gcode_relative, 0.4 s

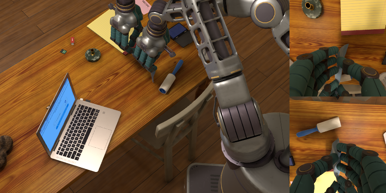R 543 509 158, 6 7 -100, -74 67 0, 0, tips 0 -12 230, 37 8 232, 0 16 235, -37 8 232. L 639 616 158, -6 -6 -100, 74 -67 0, 0, tips 0 11 229, 37 -9 232, 0 -15 234, -37 -9 232. Camera -635 497 1679, 54 2 -84, 6 -100 2

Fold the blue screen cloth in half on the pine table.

T1 G91 G1 X-11.3 Y10.6 Z17.4 A0.0 B0.0 C0.0 S0.6
T2 G91 G1 X-11.9 Y10.4 Z17.2 A-0.4 B0.6 C-0.1 S0.6
